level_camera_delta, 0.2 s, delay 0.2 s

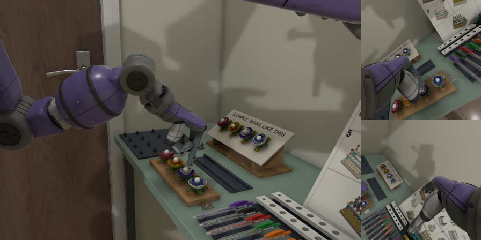R 192 -33 467, 0 100 0, 65 0 76, 96, tips 15 -12 123, 21 106 124, 4 106 125, -13 107 122. L 21 274 648, 0 100 0, -91 1 -41, 0, tips 21 -44 81, 17 -49 125, 6 -44 74, -10 -40 66. Base. Camera 339, 0 27 96, 100 -1 0

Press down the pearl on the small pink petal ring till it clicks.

R500500500t500500500 L493508516t500500500i501501500m500500500r500500500 B500500500
